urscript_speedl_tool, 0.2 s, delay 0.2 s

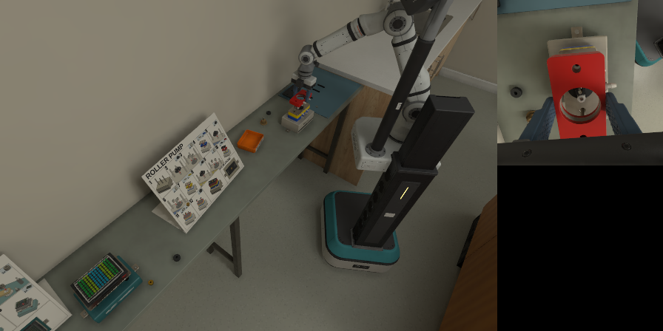R 261 900 1243, 0 100 0, 77 0 -63, 59. Base. Camera 1947, 0 75 66, 100 0 0

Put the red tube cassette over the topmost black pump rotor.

speedl(in_tool([-0.001, -0.001, 0.024, 0.00, 0.00, 0.00]), a=5)
rq_move(148)
set_base([0.000, 0.000, 0.00])
